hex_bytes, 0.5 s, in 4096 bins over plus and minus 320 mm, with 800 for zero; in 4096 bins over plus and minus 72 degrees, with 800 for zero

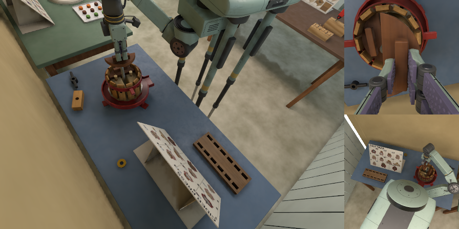R -150 507 560, 0 100 0, 39 0 -92, 15. Base. Camera 840, 10 86 50, 99 -12 0

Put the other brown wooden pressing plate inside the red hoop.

80E83BA0180280876EFF0800800800
